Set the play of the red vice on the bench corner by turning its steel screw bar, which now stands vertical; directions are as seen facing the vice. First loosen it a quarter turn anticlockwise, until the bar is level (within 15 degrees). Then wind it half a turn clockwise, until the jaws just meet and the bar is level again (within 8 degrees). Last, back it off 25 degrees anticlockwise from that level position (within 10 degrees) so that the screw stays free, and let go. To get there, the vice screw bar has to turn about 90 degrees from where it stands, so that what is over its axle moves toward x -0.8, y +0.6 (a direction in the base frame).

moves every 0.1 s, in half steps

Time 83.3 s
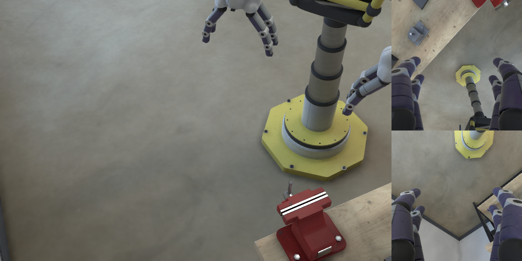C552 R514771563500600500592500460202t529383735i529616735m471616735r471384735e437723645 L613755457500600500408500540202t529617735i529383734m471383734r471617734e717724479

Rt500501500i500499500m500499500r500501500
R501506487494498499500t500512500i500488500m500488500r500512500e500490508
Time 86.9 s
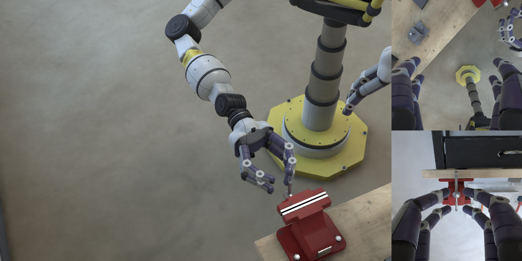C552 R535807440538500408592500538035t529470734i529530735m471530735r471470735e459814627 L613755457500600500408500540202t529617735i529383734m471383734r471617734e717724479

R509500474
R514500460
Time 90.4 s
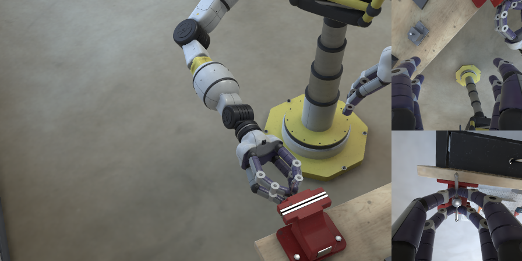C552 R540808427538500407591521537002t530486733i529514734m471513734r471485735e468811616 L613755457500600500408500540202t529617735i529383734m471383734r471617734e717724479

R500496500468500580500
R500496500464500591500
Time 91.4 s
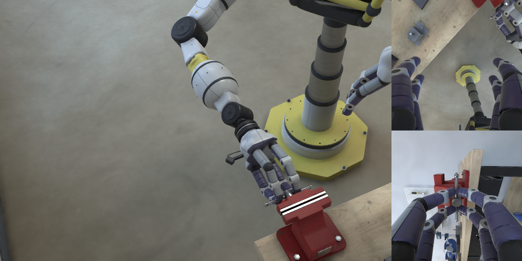C552 R539808427538500407497600499002t530486733i529514734m471514734r471486734e466808616 L613755457500600500408500540202t529617735i529383734m471383734r471617734e717724479

hold
R502498498508500478500
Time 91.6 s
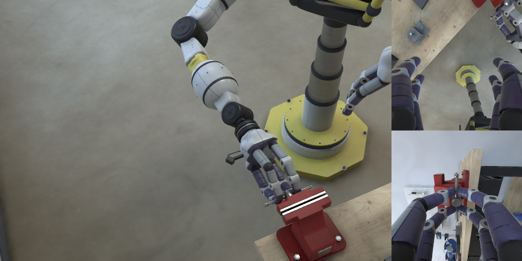C552 R539808427537500407499600500002t529486733i529514734m471514734r471486734e466808616 L613755457500600500408500540202t529617735i529383734m471383734r471617734e717724479

R501498496516500458500
R501498496524500438500e510514498
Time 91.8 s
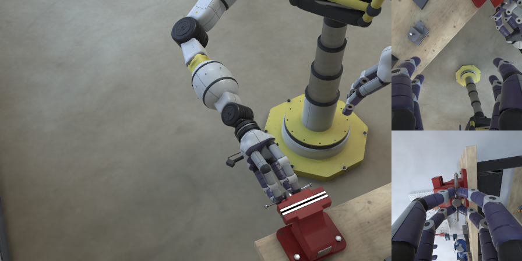C552 R539808427538500407516599507002t529486733i529514734m471514734r471486734e466809616 L613755457500600500408500540202t529617735i529383734m471383734r471617734e717724479

R502498498529500426500
R503498497533500415500
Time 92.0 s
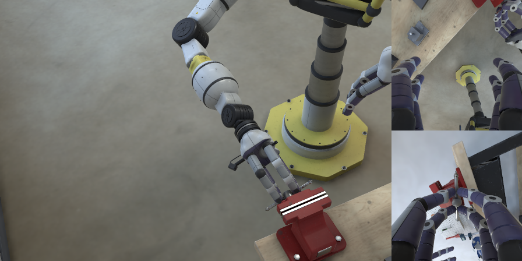C552 R539808427538501407542589518002t529486733i529514734m471514734r471487734e467810616 L613755457500600500408500540202t529617735i529383734m471383734r471617734e717724479

R503498497537500404500
R502498498541500395500
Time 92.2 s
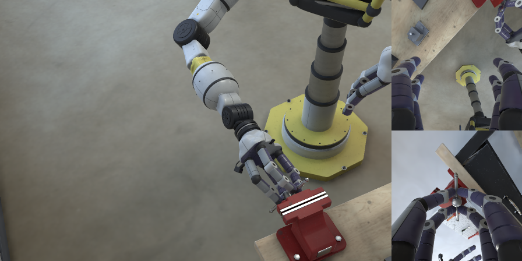C552 R540808427538500407570565529002t529486733i529513734m471514734r471487734e468812616 L613755457500600500408500540202t529617735i529383734m471383734r471617734e717724479

R502498498541500393500
R500498498541502395500
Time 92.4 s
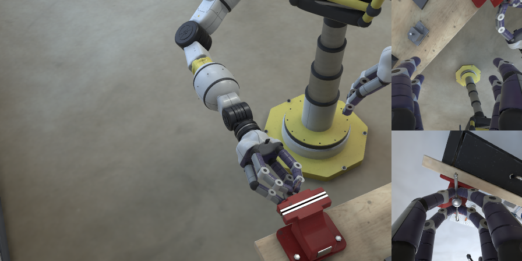C552 R540808427538500408588530536002t529486733i529513734m471514734r471487734e470814616 L613755457500600500408500540202t529617735i529383734m471383734r471617734e717724479

R500496498541502395500
R500496498541500393500e560574506
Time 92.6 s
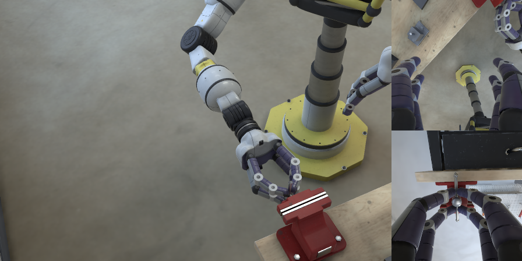C552 R540808427538501408592489538001t529486733i529513734m471514734r471487734e475822617 L613755457500600500408500540202t529617735i529383734m471383734r471617734e717724479

R499498496539502396500e568572504
R499498496539502396500i500464480m500461479r500538479
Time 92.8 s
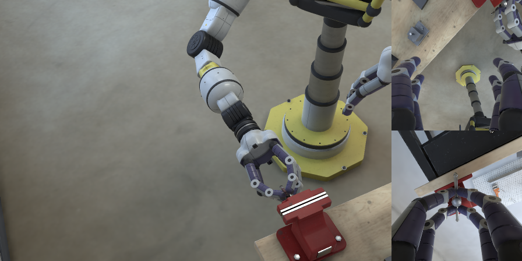C552 R540808427539501408581451533001t529486733i529513734m471514734r471487734e480828618 L613755457500600500408500540202t529617735i529383734m471383734r471617734e717724479

R497498497541504395500
R497498497538504400500e582560499
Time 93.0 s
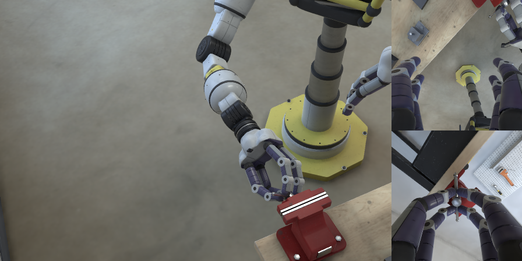C552 R540808427539501408563427526001t529486733i529513734m471514734r471487734e489835618 L613755457500600500408500540202t529617735i529383734m471383734r471617734e717724479

R498498498534504409500
R498500498528502422500
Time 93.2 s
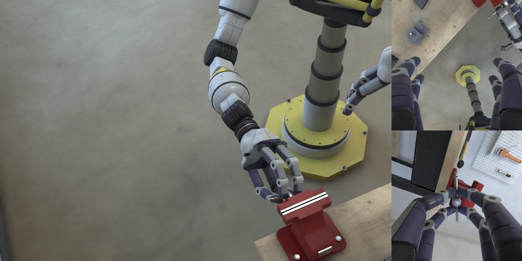C552 R540808427539501408529405511001t529486733i529512734m471514734r471487734e496840617 L613755457500600500408500540202t529617735i529383734m471383734r471617734e717724479

R498500498522502440500
R498500498515504456500
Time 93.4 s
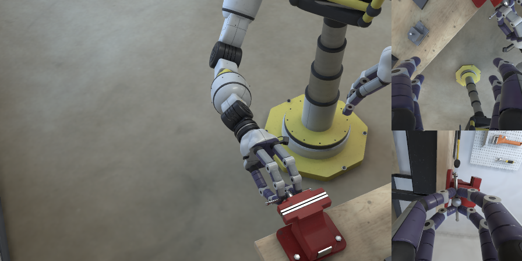C552 R540808427539501408511401504001t530486733i529512734m471514734r471487734e501843617 L613755457500600500408500540202t529617735i529383734m471383734r471617734e717724479

R498500498512504469500
R498500498506502480500
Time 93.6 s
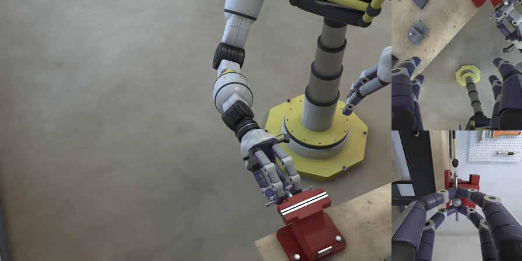C552 R540808427538501408501400500001t530486733i529512734m471514734r471487734e505844617 L613755457500600500408500540202t529617735i529383734m471383734r471617734e717724479

hold
hold
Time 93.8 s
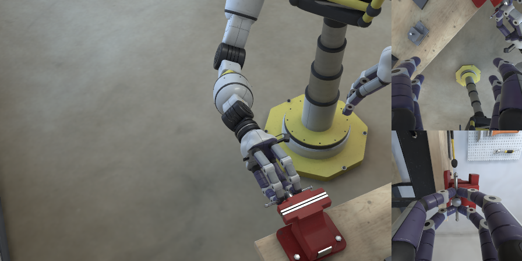C552 R540808427538500408499400500001t530486733i529512734m471514734r471487734e506845617 L613755457500600500408500540202t529617735i529383734m471383734r471617734e717724479

R498500498496502509500e486494501
R498500498491502524500
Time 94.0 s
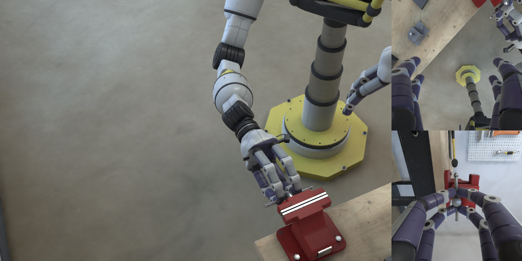C552 R540808427538500408505400502001t530486733i529513734m471513734r471486734e505844617 L613755457500600500408500540202t529617735i529383734m471383734r471617734e717724479

R498500498484500540500
R498500498482500549500
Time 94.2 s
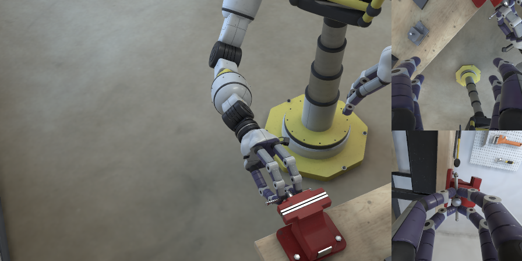C552 R540808427538500408520402508001t530486733i529513734m471513734r471486734e501843617 L613755457500600500408500540202t529617735i529383734m471383734r471617734e717724479

R498498498483500545500
R498498498487500534500
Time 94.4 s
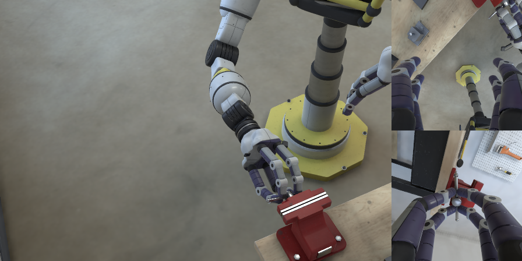C552 R540808427538500408535407514001t530486733i529513734m471513734r471486734e498841618 L613755457500600500408500540202t529617735i529383734m471383734r471617734e717724479

R500498498494500518500
hold
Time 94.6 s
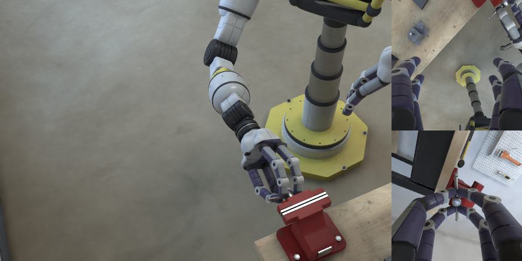C552 R540808427538501408540410516001t530486733i529513734m471513734r471486734e496840618 L613755457500600500408500540202t529617735i529383734m471383734r471617734e717724479

hold
R498498498t500519491i500473487m500470485r500530485
R496498501t500506497i500490496m500489496r500511496
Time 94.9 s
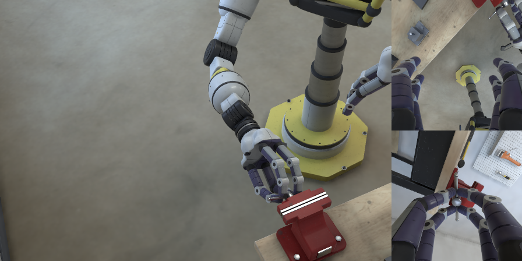C552 R540808427538501408540410516001t530486733i529513734m471513734r471486734e496840618 L613755457500600500408500540202t529617735i529383734m471383734r471617734e717724479

R493498508t500499500i500501500m500501500r500499500
R490498519t500497500i500503500m500503500r500497500
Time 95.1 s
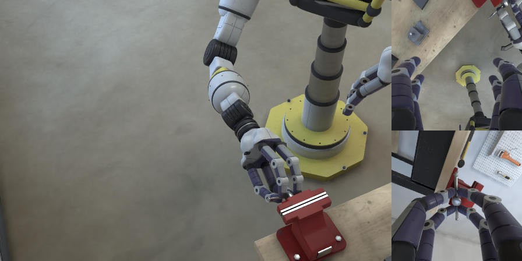C552 R539807428538501407540410516002t530485733i529513734m471514734r471485735e496841618 L614755457500600500408500540202t529617735i529383734m471383734r471617734e717724479

R482500539t500495500i500505500m500505500r500496500
R476502558t500483501i500518501m500518500r500482500e470526549
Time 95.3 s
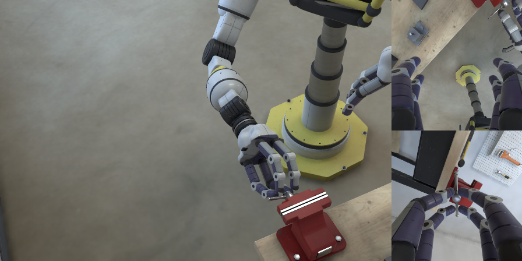C552 R537807433537501407540410515010t530481733i529517734m471518734r471482735e494843621 L613755457500600500408500540202t529617735i529383734m471383734r471617734e717724479

R467500577t500472501i500528501m500528500r500472500e463532567
R465498587498498498500t500468501i500536500m500535500r500465500e461534576
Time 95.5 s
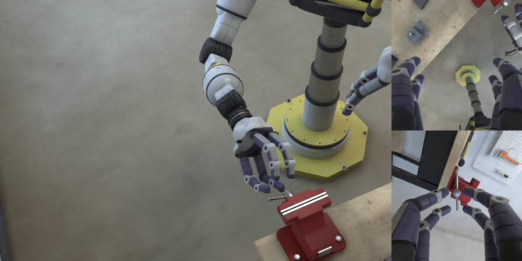C552 R533807442537501407540410515049t530461735i529535735m471536734r471463735e491846628 L613755457500600500408500540202t529617735i529383734m471383734r471617734e717724479

R467502595t500464500i500538500m500538500r500463500e458534582
R471504592t500463500i500538500m500538500r500462500e460528580
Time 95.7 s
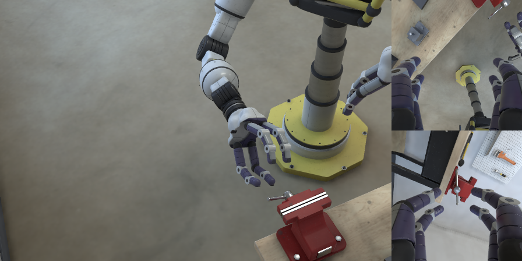C552 R530807450536501407540410515084t530444735i529554735m471554735r471446735e487851637 L613755457500600500408500540202t529617735i529383734m471383734r471617734e717724479

R479504574t500462500i500538500m500538500r500462500e465518567
R487502552t500468500i500538500m500537500r500462500
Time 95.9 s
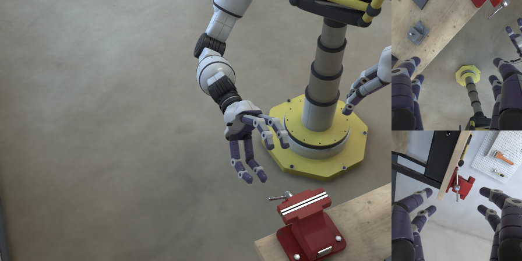C552 R527808459537501407540410515147t530412735i529585735m471585735r471415736e485853644 L613755457500600500408500540202t529617735i529383734m471383734r471617734e717724479

R493502526t500464499i500537499m500537499r500466499
Rt500479500i500526499m500526499r500476499
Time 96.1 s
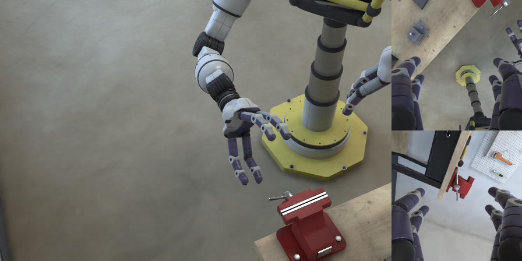C552 R526808461537500407540410516182t530396735i529604736m471604735r471397736e483854647 L613755457500600500408500540202t529617735i529383734m471383734r471617734e717724479

Rt500490500m500513499r500486499
Rt500496500r500495500
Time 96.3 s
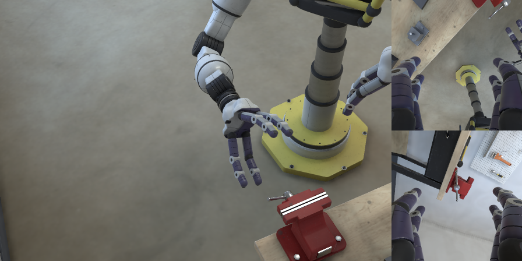C552 R526808461538500407540410516202t530385735i529617734m471617734r471383734e483854647 L614755457500600500408500540202t529617735i529383734m471383734r471617734e717724479

Rt500495499
Rt500499499
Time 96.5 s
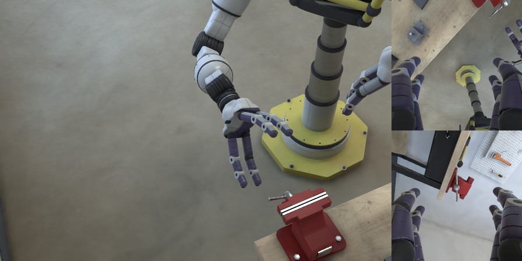C552 R526808461538500407539410516202t530381734i529617735m471617734r471383735e482854647 L613755457500600500408500540202t529617735i529383734m471383734r471617734e717724479

Rt500501500
hold
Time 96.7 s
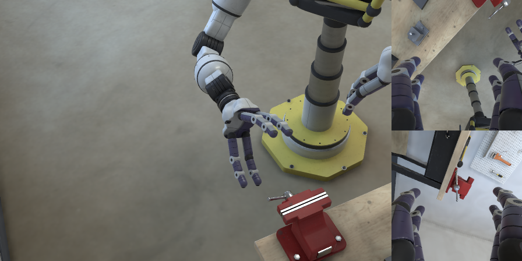C552 R526808461538500407539410516202t530383734i529617735m471617734r471383735e482854647 L613755457500600500408500540202t529617735i529383734m471383734r471617734e717724479

hold
hold
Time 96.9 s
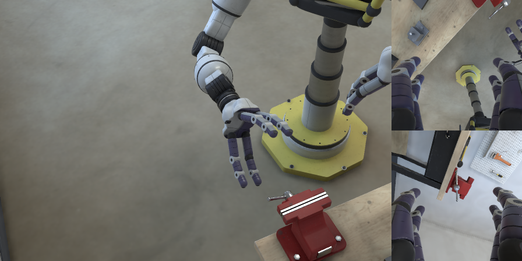C552 R526808461538500407539410516202t530383735i529617735m471617734r471383735e482854647 L613755457500600500408500540202t529617735i529383734m471383734r471617734e717724479

hold
hold
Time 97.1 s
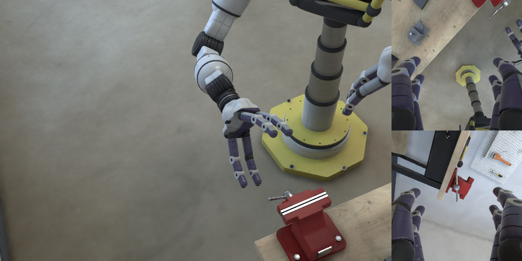C552 R526808461538500408539410516202t530383735i529617735m471617734r471383735e482854647 L613755457500600500408500540202t529617735i529383734m471383734r471617734e717724479

hold
hold
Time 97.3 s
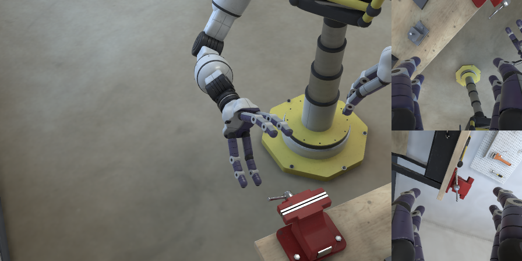C552 R526808461538500408539410516202t530383735i529617735m471617734r471383735e482854647 L613755457500600500408500540202t529617735i529383734m471383734r471617734e717724479

done
